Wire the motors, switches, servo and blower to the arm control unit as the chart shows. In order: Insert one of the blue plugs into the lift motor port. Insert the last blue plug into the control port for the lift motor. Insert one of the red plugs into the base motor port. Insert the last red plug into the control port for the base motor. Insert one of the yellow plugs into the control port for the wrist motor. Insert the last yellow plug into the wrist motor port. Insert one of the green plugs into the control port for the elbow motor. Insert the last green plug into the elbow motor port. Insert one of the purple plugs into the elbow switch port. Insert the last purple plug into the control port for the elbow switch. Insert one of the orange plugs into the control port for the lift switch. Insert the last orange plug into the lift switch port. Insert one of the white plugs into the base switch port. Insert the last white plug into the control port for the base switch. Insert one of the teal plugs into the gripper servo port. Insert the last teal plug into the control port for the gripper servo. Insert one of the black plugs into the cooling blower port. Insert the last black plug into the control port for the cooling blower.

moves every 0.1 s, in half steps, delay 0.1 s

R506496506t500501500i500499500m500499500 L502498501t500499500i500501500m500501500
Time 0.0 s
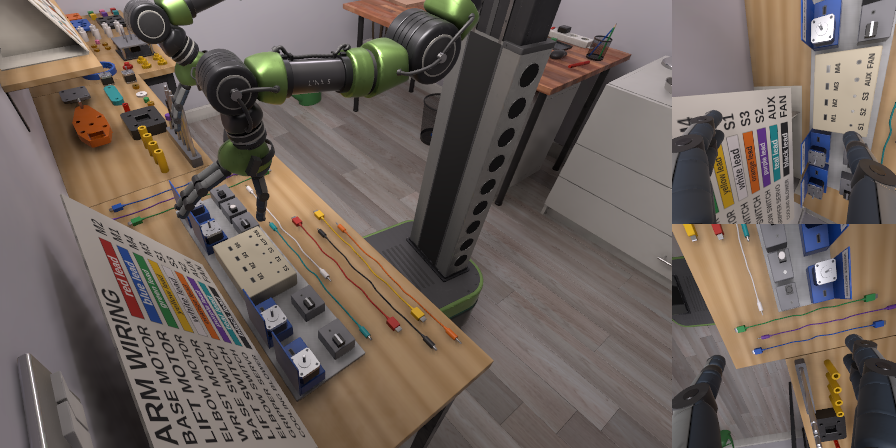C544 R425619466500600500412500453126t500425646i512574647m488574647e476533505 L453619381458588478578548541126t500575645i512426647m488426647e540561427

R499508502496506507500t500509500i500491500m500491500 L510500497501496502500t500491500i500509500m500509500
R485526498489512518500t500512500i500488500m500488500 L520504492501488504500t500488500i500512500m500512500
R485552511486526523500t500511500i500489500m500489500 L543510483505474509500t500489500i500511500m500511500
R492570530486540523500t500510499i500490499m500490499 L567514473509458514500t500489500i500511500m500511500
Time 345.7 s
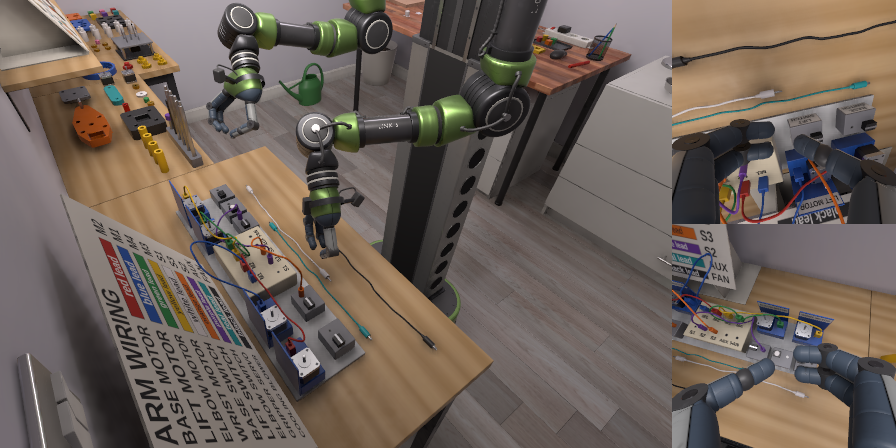C544 R442618443462580453417494556018t500482629i512517631m488517631e523584521 L498651387500599485521486403018t500518629i512483630m488483631e579586425

L518504524512564463500
L515504523510564464500
L510504520507566462500
L505506517505566463500
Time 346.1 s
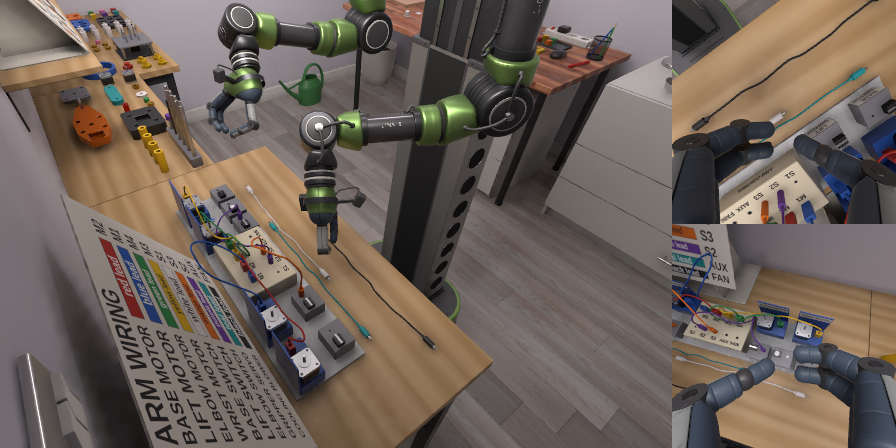C544 R442618443462580453417494556018t500482629i512517631m488517631e523584521 L501652391518598488478492403018t500518629i512483630m488483631e579586424

L497508511503566463500
L490510509502564464500
L485512507501564462500
L483512507499564463500
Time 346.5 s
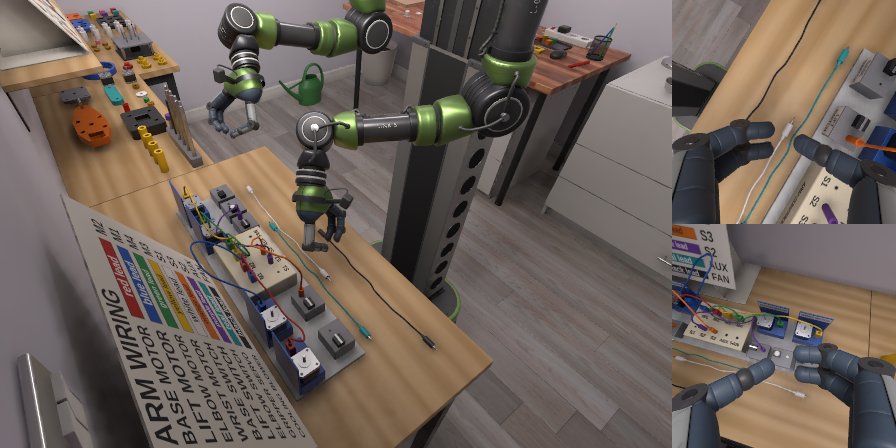C544 R442618443462580453417494556018t500482629i512517631m488517631e523584521 L500654392534591478441503419018t500518629i512483630m488483631e576586424

L485512505497566463500
L485512507498566465500
L485516507496562468500
L487522506495556470500
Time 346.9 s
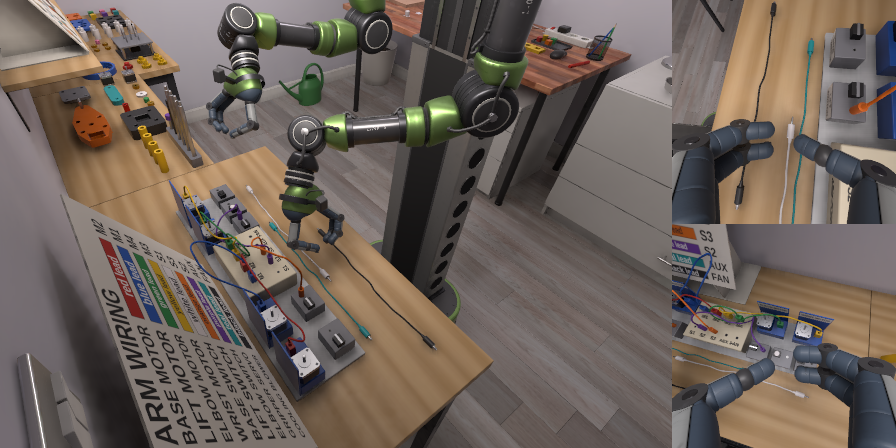C544 R441618443462580453417494556018t500482629i512517631m488517631e523584521 L497656393542582461416518449018t500518629i512483630m488483631e572586424

L489528504495546476500
L490532503497534482500
L496530501499520490500
L501526502
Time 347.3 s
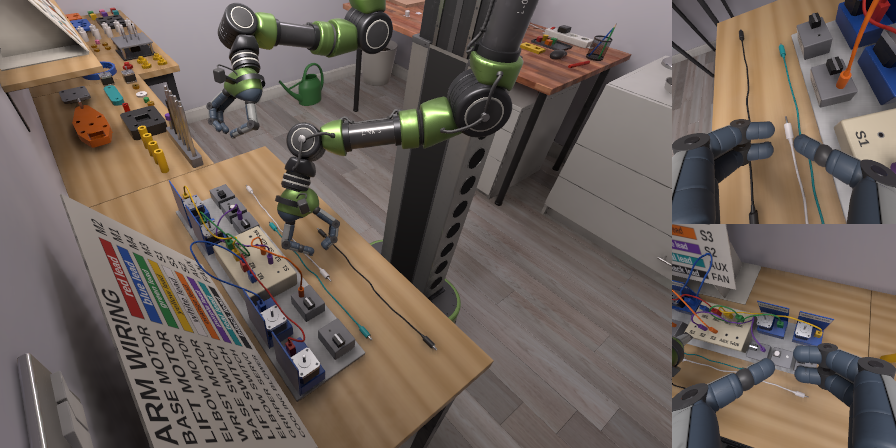C544 R441618443462580453417494556018t500482629i512517631m488517631e523584521 L495661393541575449409528469018t500518629i512483630m488483631e569586424

hold
hold
hold
hold
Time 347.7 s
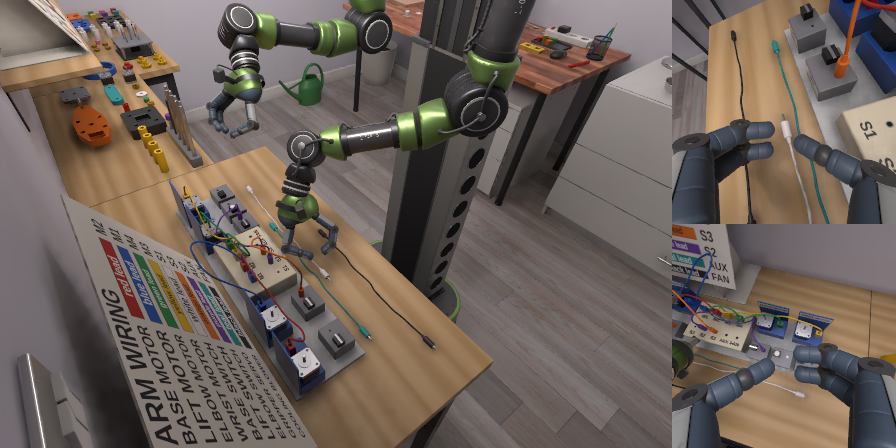C544 R442618443462580453417494556018t500482629i512517631m488517631e523584521 L495663393541575448409529470018t500518629i512483630m488483631e569586424

L506510498500502500500
L510520493500504500500
L517534488501504502500
L521542487501504502500
L521544487
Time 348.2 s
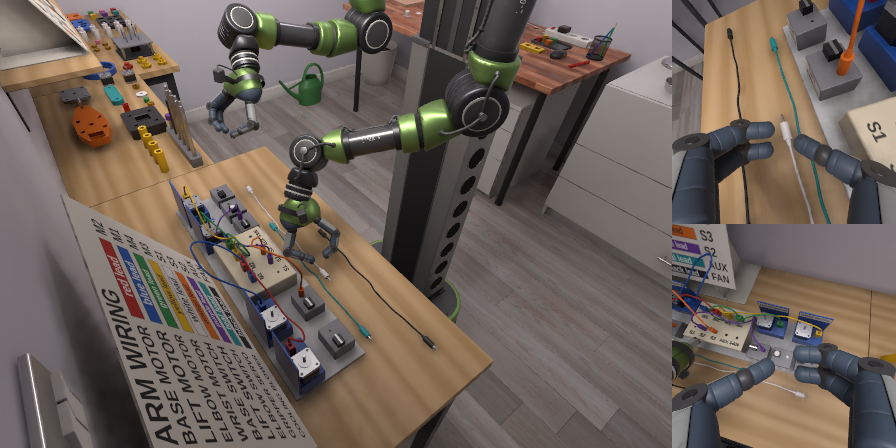C544 R441618443462580453417494556018t500482629i512517631m488517631e523584521 L497668391539576448408528472018t500518629i512483630m488483631e570586424

L514538491
L507528496
L504520499
hold
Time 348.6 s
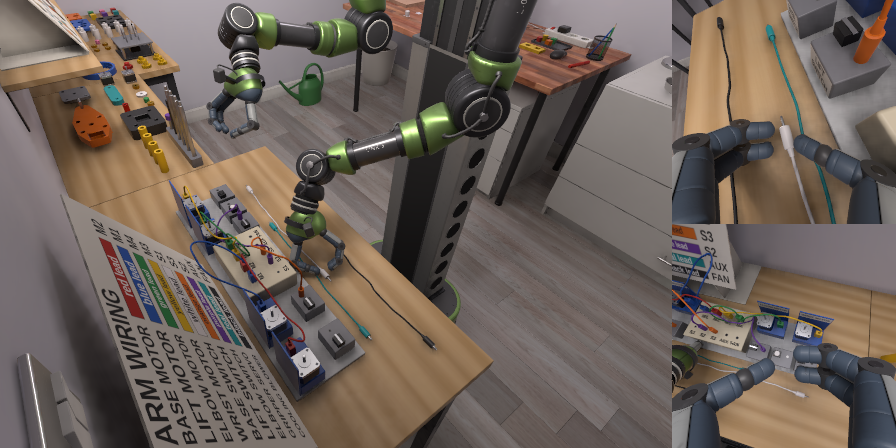C544 R442618443462580453417494556018t500482629i512517631m488517631e523584521 L498674390539576447408528472018t500518629i512483630m488483631e569586424

L504506501500502500500t500501501
Lt500498501i500504500m500504500
Lt500497501i500505500m500505500
Lm500505500
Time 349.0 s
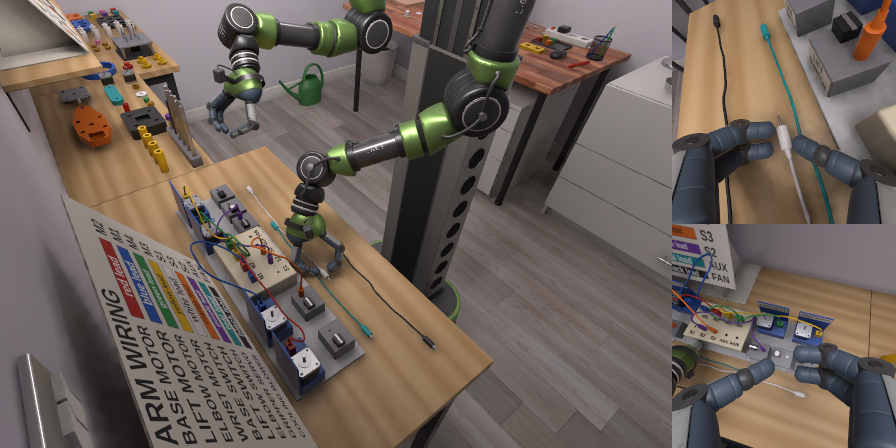C544 R442618443462580453417494556018t500482629i512517631m488517631e523584521 L498674390538576447408527473014t500516628i512484630m488484631e569586424

Lt500497501i500505500m500505500
L507504502t500497501i500505500m500505500
Lt500497501i500505500m500506500
Lt500496501i500505500
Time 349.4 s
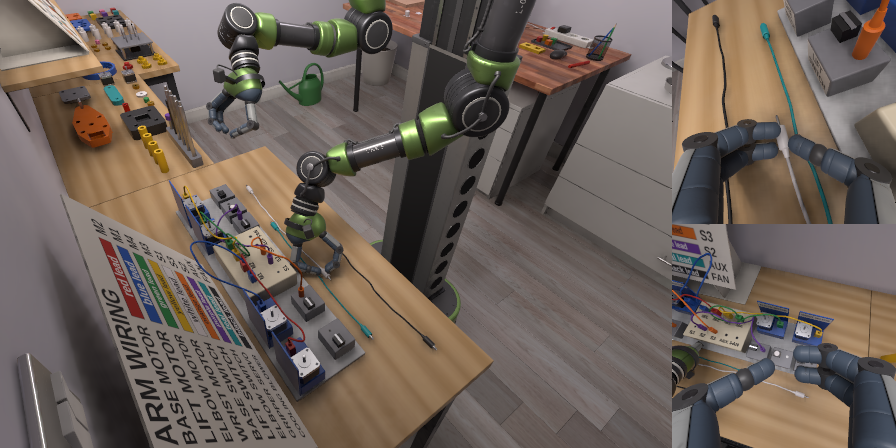C544 R441618443462580453417494556018t500482629i512517631m488517631e523584521 L498674390538576447408528473006t500512629i512490631m488488631e569586424

Lt500501501i500505500m500501500
Li500505500
Li500505500
Li500505500
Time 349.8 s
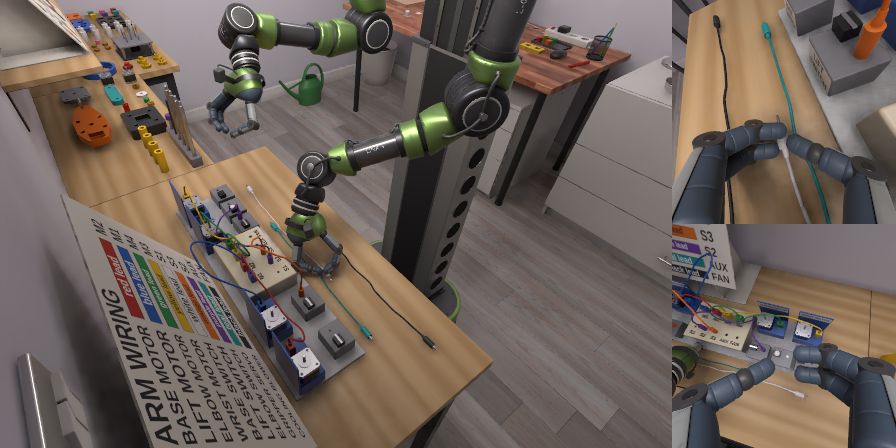C544 R442618443462580453417494556018t500482629i512517631m488517631e523584521 L498674390538576447408528473002t500511629i512495631m488489631e569586424

Lt500497499i500502499m500503499
Lt500490495i500505496m500508496
Lt500485490i500509493m500513493
Lt500485489i500510493m500515492
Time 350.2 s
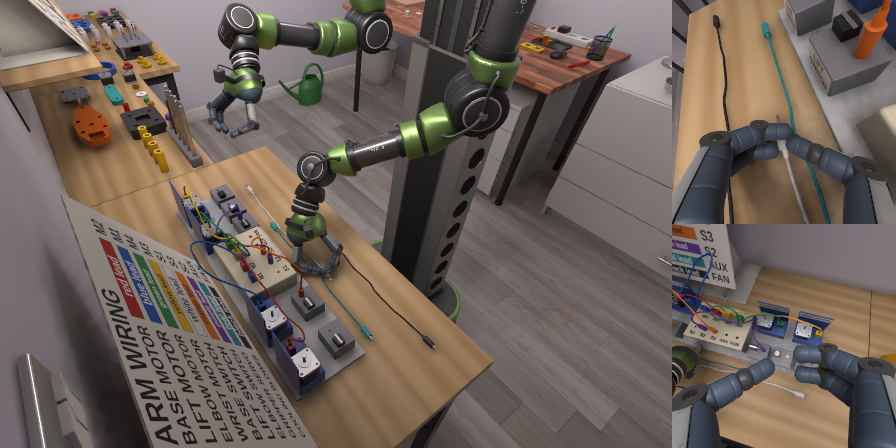C544 R442618443462580453417494556018t500482629i512517631m488517631e523584521 L498674390538576447408528473000t500508628i512499629m488489630e569586424

hold
hold
hold
hold
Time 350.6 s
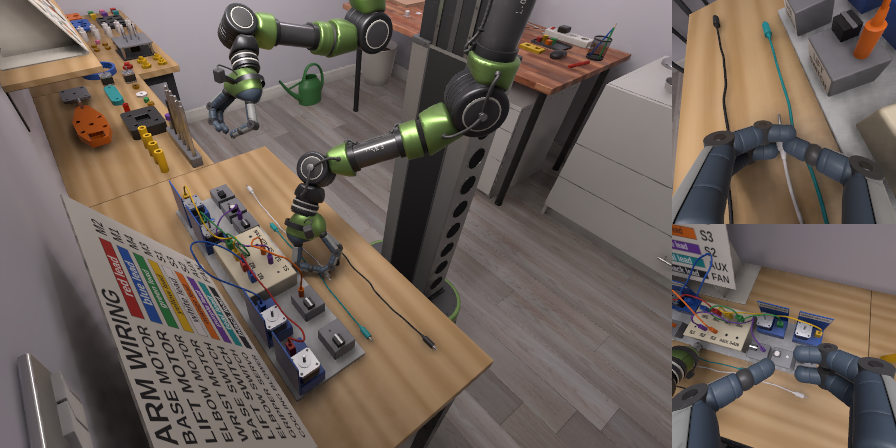C544 R442618443462580453417494556018t500482629i512517631m488517631e523584521 L498674390538576447408528473000t500507627i512502627m488488631e569586424

L504496501
L504486501
L504470501
L502458501t500490494i500504497m500513493
